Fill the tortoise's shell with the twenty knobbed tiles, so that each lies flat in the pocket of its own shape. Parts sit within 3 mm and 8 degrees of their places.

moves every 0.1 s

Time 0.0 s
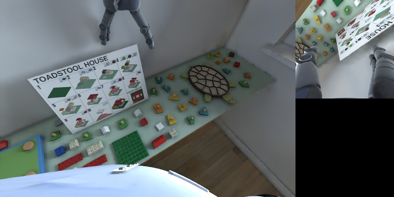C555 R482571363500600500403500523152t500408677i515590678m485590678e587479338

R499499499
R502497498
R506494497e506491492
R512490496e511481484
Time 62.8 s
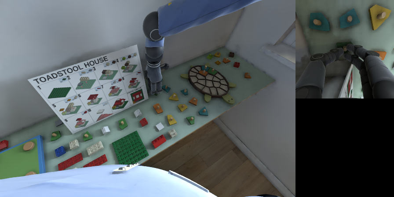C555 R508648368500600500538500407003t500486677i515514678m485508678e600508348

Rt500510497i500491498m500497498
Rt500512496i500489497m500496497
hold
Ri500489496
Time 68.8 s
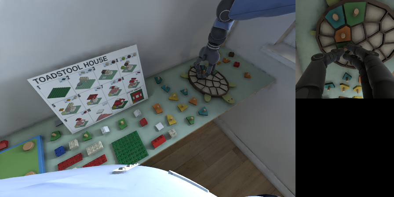C555 R582644395500600499561499421000t500488677i515514679m485504675e646508321

R499501499
hold
R499498499
hold
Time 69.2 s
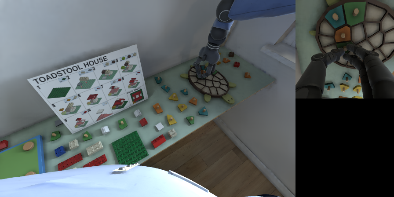C555 R582644395500600499561499421000t500488677i515514679m485504675e645508321

hold
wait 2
R499499500
Rt500507497i500488495
Rt500503499i500495498
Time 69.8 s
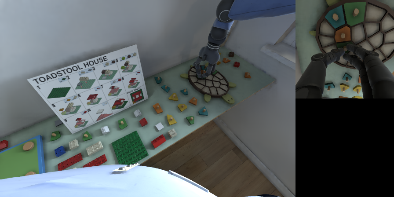C555 R582644395500600499561499421000t500488677i515514679m485504675e645508321

Rt500499500i500501500m500501500
Rt500498500i500502500m500502500
R499499499t500497500i500503500m500504500
Rt500496500i500504500m500505500
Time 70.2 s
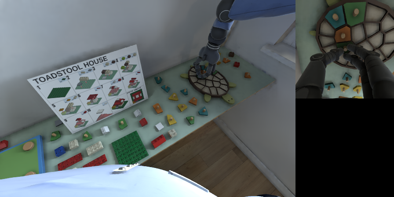C555 R582644395500600499561499421003t500486677i515516679m485507675e646508321

Rt500492500i500507500m500510502
Rt500492499i500507499m500510502
Rt500493499m500508502
Rt500498500i500500499m500505502
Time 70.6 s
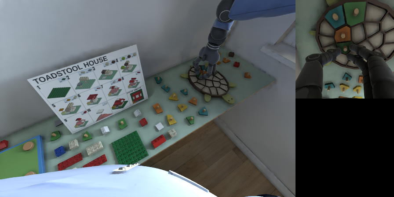C555 R582644395500600499561500421020t500477676i515523678m485517677e646508321

Rt500501500i500497500m500503501
hold
hold
hold
R499494499
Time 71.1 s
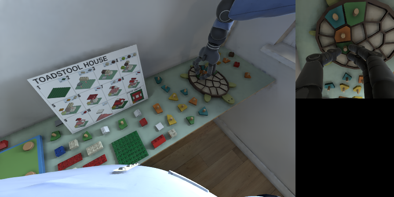C555 R582644395500600499561500421018t500478676i515520678m485519678e646508321

R499488499
R500482500
R502479500
R512476500500499500500
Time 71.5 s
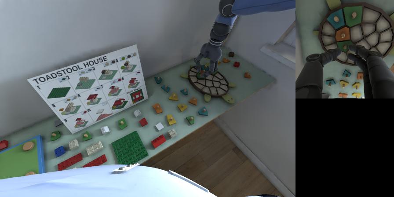C555 R583638395500600500561500421018t500479676i515520678m485519678e646505319

R523477501500497500500
R534485502500497500500
R540494503500497500500e519508485
R542499503500496500500e522517486
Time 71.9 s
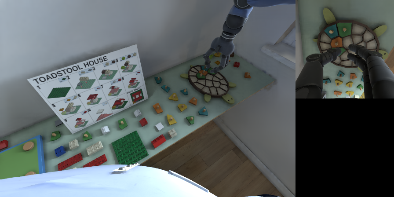C555 R596632396499600500564500423018t500479676i515520678m485519678e653503312

R543500502500496499500
R542499502500496499500
R542499502500496499500
R542499502500496499500
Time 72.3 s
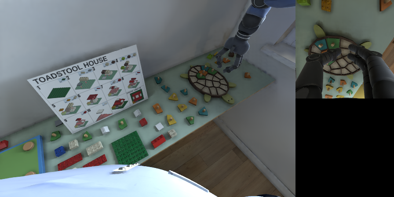C555 R615632397500600499569500427018t500479676i515520678m485519678e660507305

R543499502500496499500
R542499501500496500500e509502489
R542499501501495500500
R542498502501495499500e514516490
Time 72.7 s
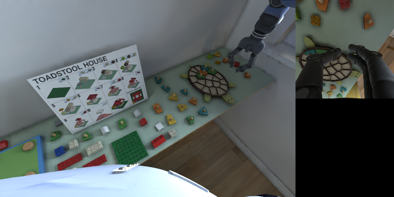C555 R634632398499600500574500432018t500479676i515520678m485519678e664507299

R542499501500496499500
R543501501500497499500
R541501502500497499500
R533504501500497499500
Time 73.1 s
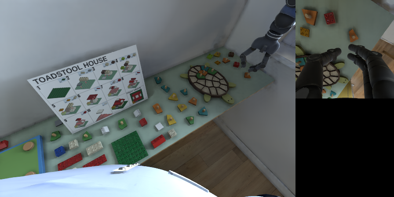C555 R652633399500600499577500436018t500479676i515520678m485519678e668512296

R526509500
R516512500501499499500
R507511500501499499500
R501508500
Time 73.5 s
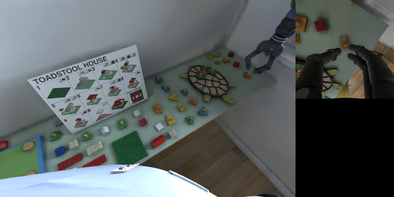C555 R660638399500600500579500438018t500479676i515520678m485519678e670516296

R499505500
R499503499500500500500
R499502499
hold
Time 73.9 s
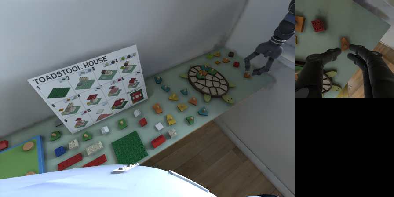C555 R661641399500600499579500438018t500479676i515520678m485519678e670517296

hold
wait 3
R498498499
hold
hold
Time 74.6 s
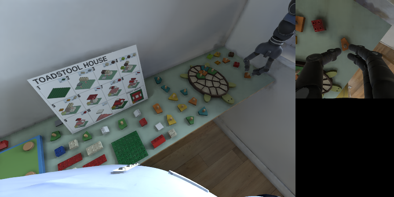C555 R660641399500600500579500438018t500479676i515520678m485519678e670517296

hold
R500501499
R500504499e502512502
R500507499
R500508499e503516502
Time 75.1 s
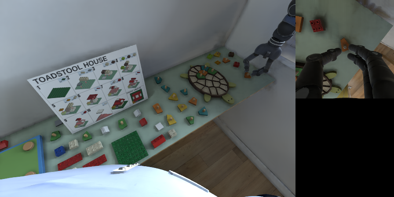C555 R661643399500600500579500438018t500479676i515520678m485519678e671519296

R499508499
R499507499
R499504499
R499503499
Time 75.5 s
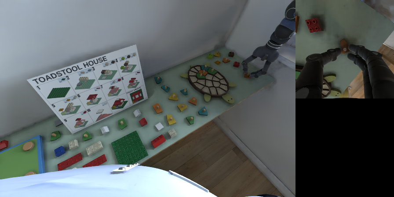C555 R661646399500600499579500438018t500479676i515520678m485519678e671523296

hold
hold
Rt500503500i500496500m500496500
Rt500504500m500495500
